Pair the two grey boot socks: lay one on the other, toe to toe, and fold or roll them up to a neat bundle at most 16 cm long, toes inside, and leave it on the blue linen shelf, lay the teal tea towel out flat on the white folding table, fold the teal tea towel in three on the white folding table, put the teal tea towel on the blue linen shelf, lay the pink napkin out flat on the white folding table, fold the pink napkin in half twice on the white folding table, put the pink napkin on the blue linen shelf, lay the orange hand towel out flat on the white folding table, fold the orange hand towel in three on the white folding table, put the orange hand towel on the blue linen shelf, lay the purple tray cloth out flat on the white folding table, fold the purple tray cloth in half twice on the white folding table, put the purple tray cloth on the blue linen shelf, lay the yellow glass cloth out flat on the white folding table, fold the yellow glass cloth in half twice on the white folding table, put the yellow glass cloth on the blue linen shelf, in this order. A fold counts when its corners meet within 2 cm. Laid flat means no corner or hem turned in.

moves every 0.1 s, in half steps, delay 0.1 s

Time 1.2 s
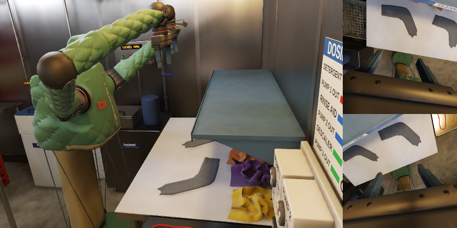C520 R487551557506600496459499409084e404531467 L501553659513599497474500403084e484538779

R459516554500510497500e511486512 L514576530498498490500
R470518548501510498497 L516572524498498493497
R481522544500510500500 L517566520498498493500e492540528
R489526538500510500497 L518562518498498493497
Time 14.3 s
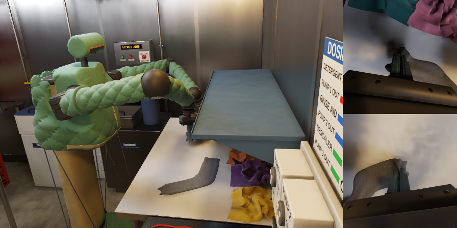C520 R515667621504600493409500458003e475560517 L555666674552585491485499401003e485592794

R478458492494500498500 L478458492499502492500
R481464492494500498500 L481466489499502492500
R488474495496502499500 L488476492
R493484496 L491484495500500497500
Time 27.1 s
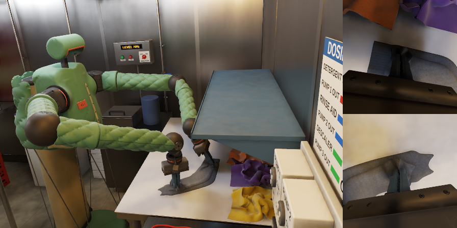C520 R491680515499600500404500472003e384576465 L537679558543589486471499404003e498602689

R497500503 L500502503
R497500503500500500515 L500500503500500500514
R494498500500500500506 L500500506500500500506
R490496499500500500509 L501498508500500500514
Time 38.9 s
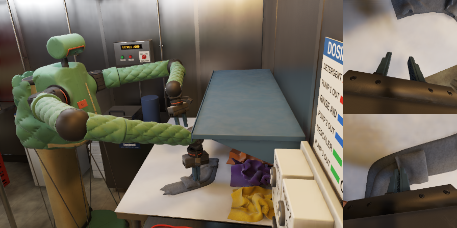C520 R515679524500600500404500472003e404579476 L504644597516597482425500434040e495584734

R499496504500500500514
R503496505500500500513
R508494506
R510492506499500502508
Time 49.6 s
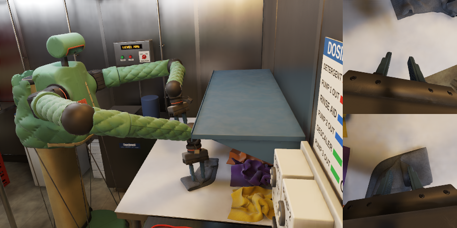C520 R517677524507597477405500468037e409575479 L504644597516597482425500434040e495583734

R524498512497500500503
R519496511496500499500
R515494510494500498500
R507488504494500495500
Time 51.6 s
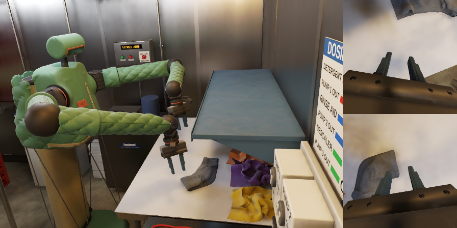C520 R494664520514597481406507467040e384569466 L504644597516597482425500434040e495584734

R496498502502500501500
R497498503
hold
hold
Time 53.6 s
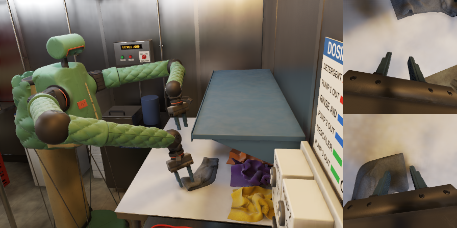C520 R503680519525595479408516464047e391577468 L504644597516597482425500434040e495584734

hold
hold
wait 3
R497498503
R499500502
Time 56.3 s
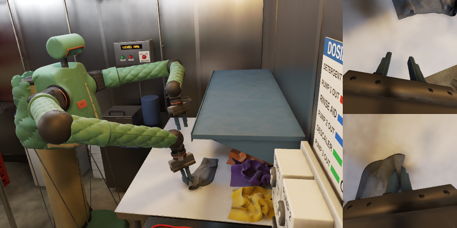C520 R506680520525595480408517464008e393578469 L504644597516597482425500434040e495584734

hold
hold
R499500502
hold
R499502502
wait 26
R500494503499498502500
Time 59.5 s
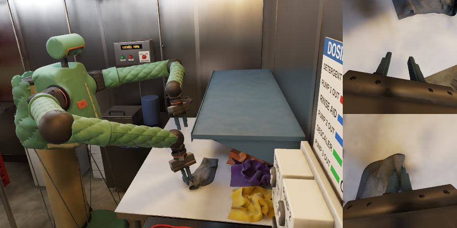C520 R506680520525595480408517464008e393578469 L504644597516597482425500434040e495584734

R502490504497498503500
R505484507497496503500
R506476508496492505500
R507472511495490506500
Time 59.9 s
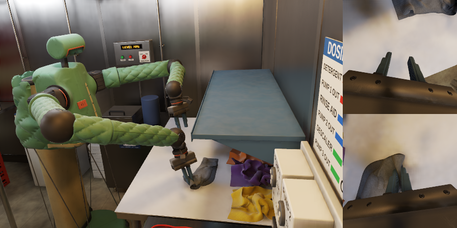C520 R507678521524595479409515462008e394577470 L504644597516597482425500434040e495584734

R508472512495490506500
R511474515495486506500
R514474517495482506500
R522474521493478505500
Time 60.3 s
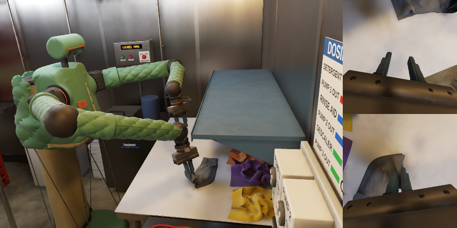C520 R510673523522595478412509452008e397574472 L504644597516597482425500434040e495584734

R525474524492474503500
R523478525490472505500
R522482527490472505500e541490529
R520490525490474505500
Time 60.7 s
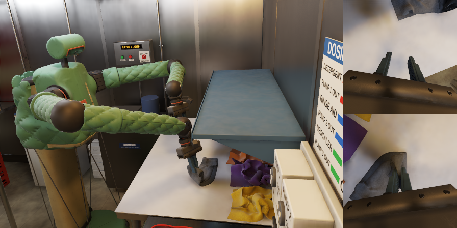C520 R515669528523595476423502436008e402571475 L504644597516597482425500434040e495584734

R522494524490474505500
R522500524490474505500
R522502524490474502500
R522506524490476502500
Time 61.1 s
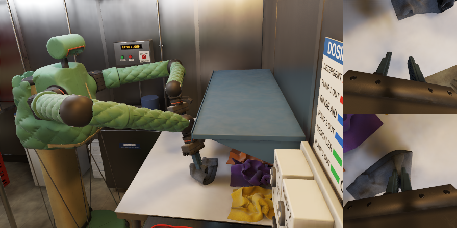C520 R520669533524594474437495422008e408568480 L504644597516597482425500434040e495584734

R519506521489478504500
R519508521490478502500
R516510519490480502500
R511512518492484503500
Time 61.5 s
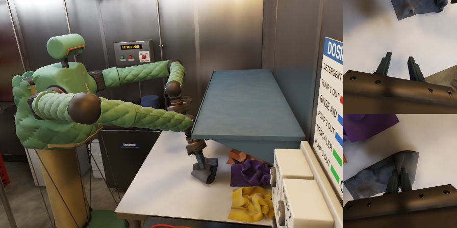C520 R525671537527592472451488414008e414568485 L504644597516597481425500434040e495584734

R510512516493486502500
R511514512493486502500
R509516511495488503500
R508514509496492502500
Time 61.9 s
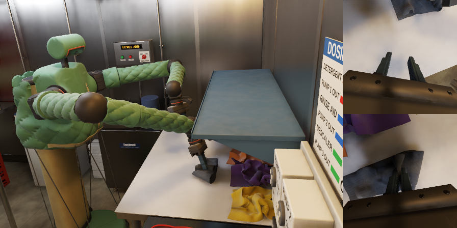C520 R528675540528591470461482410008e418569488 L504644597516597481425500434040e495584734

R505508507497494500500
hold
R499498502
hold
hold
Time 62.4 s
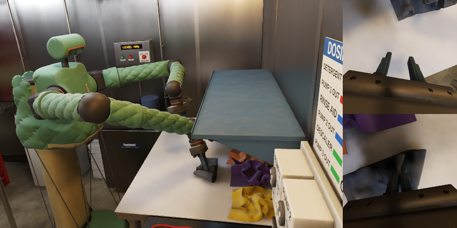C520 R529677541528591469465480409008e420570490 L504644597516597481425500434040e495584734

hold
R499496504500500500504 L498496512498498499500
R499494507500500500517 L498496524498496499500
R499492510 L497496537497494497500
R501492514498500499524e520504517 L498496548497494497500
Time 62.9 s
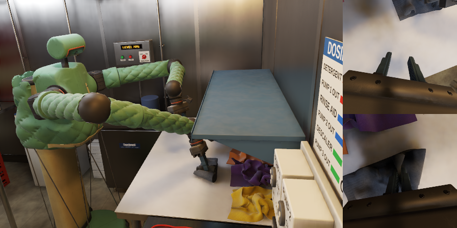C520 R529676542528591469464480409012e421570490 L504644600516597481426500433040e495584736

R503492515 L502494557497492497500
R504494517 L506494561497490497500
R503496515 L512496560498490496500
R503496515501500498504 L516494558500488497500
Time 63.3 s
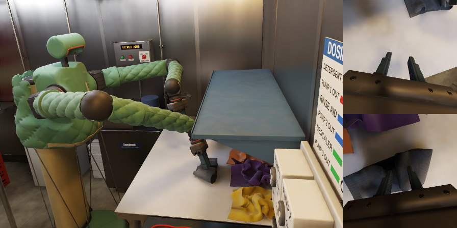C520 R530676545529591469464480409036e423569492 L505643611520596480430499429040e491585748

R504498517 L516494561498486499500e480504551
R503498518 L515494565497486497500
R503496521 L515494565498486496500
R503498521 L517496567498486496500
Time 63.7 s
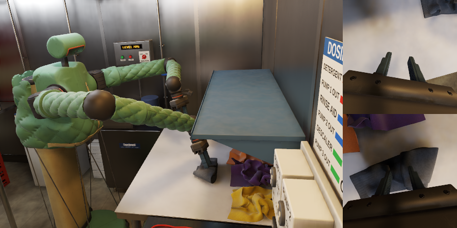C520 R531675548529591469464481409040e425569494 L508642625524595480437500422040e486585761

R504498517 L521496568497486497500e471504552
R502496513500500500504 L526496572497484497500
R498486512501498498500 L527494573498484496500
R495476512504498495500 L524494570498484496500
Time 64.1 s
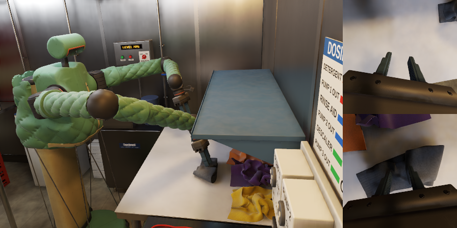C520 R532676552529591469464480409044e427570496 L514642640528594481446499416040e478585775

R491472511506498492500 L527498570498482496500
R488470511506496492500 L530498570500484494500e469506542
R488470514507496495500e496494499 L530498573500486494500
R489472522507498498504 L529498574498488496500
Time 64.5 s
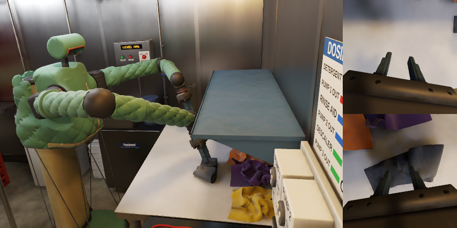C520 R531670555534590473466485407044e424568494 L520642656533593484457499410040e470587787

R486470535508498499500 L533498575498488496500
R482468543507496501505 L534498574500488494500e469506534
R480468546507496501500 L528498566500488494500
R480472546509498502500 L522494558498490496500
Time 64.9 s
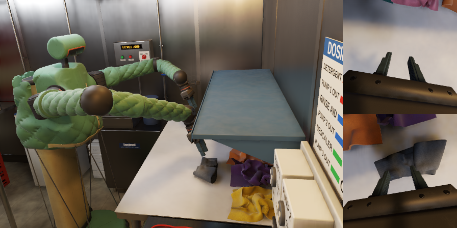C520 R529664562535591479468490406049e423565494 L527643673538592486466500406040e460588798

R483480535506498502500 L515494541500494497500
R488486526504498501500 L511494528500496497500
R494492510 L505496512
R496496502502500501504
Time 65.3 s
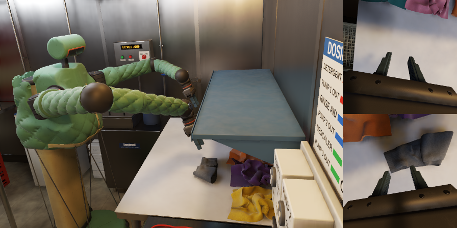C520 R525660571534592483469494405049e423563494 L532642683541591487471499404040e454589804

R498498499500500500500
hold
R496496499500500500497
R496496499
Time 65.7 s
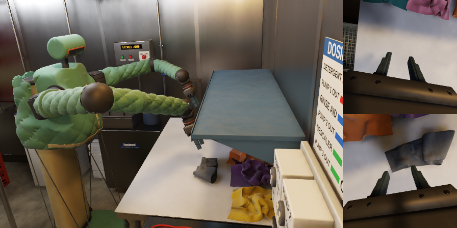C520 R525660571534593484469494405053e423563495 L532642683541590487471500404040e454589804

hold
hold
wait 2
R497498497 L497496497
R497498495 L497498495
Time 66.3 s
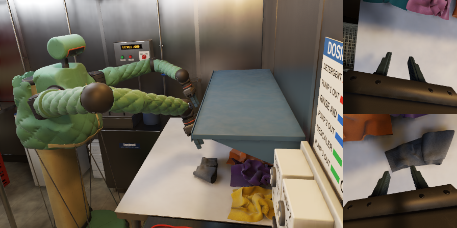C520 R525660571534593484469494405050e423563495 L532642683541590487471499404040e454589804

hold
L495496496
hold
hold
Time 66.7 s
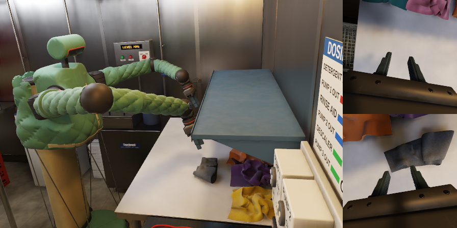C520 R525660570534593484469494405050e423563494 L532642683541590487471500404040e454590804

R501502498
R505510497500502500503
R511520496
R515526497500502500500
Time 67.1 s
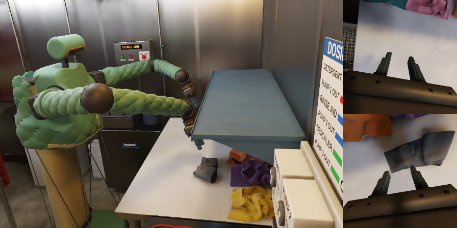C520 R526661570534593483469494405050e423564495 L532642683541590487471499404040e454590804

R520532498502504501495
R521536497502506501494e533528526
R521542497500506503500
R522538495
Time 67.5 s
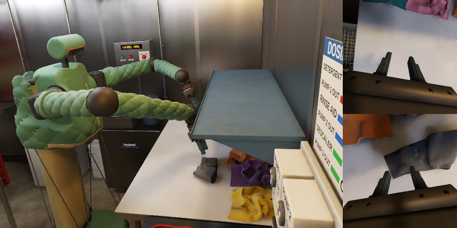C520 R531669570532593483466494406047e427568498 L532642683541590487471500404040e454589804

R520538496500504500500
R517528499500504500500
R511520499
R507512498500502500500
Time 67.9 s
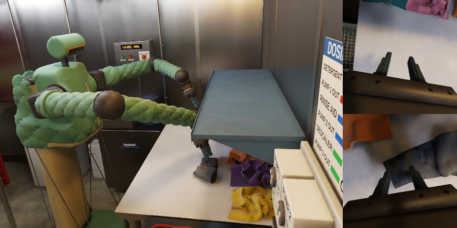C520 R536677570530594482463494407047e432573501 L532642683541590487471500404040e454589804

R501504498
hold
hold
hold
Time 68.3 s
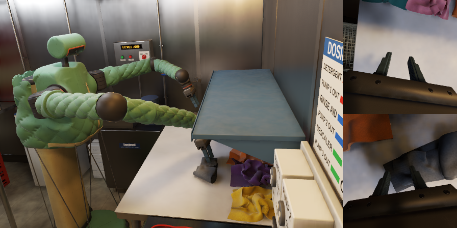C520 R537679570530594482462494408047e433575502 L532642683541590487471499404040e454589804

hold
R500500497
R500502497
R498502499
R498502499
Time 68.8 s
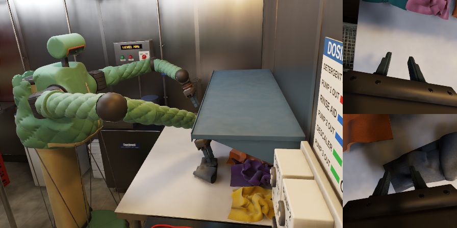C520 R537680569530594482462494408047e433575502 L532642683541590487471499404040e454589804

R500504497
hold
R498504496
hold
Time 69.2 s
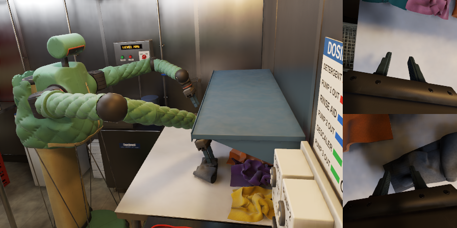C520 R538680569530594482462494408047e433576502 L532642683541590487471499404040e454589804

R497502497
R497502497499500502492
R495502493
R495502490497500500493
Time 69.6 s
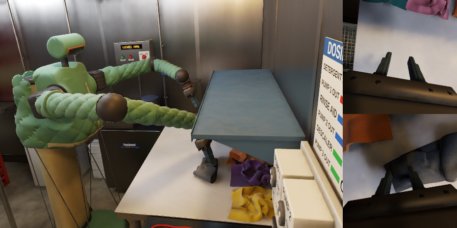C520 R538680569530594482463494407039e433576502 L532642683541590487471499404040e454589804

R493502489496502502500
R493502489496502502490
R495502490496502502490
R495502490496502502496
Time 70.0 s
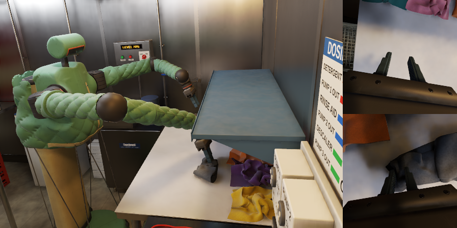C520 R537680567529593479462491408023e433576502 L532642683541590487471499404040e454589804

R495504490493502502500
R493502489492504503492
R492502491490504505500
R494502492488504505496
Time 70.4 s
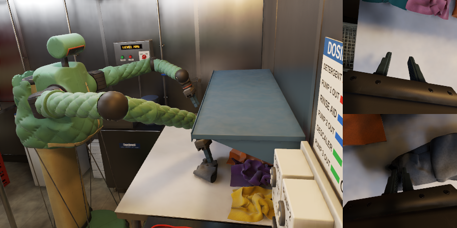C520 R536680566527593474460486409011e434575504 L532642683541590487471499404040e454589804

R495502490485504505500
R494502492489504504500
R494502492
R494502492499502502500
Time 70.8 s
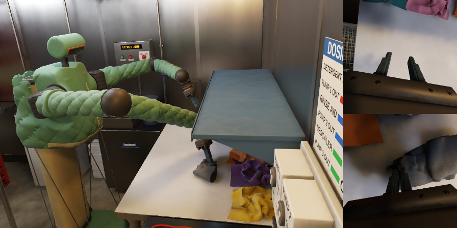C520 R536680565523591466458478412007e437573508 L532642683541590487471499404040e454589804

hold
R497504497
hold
hold
hold
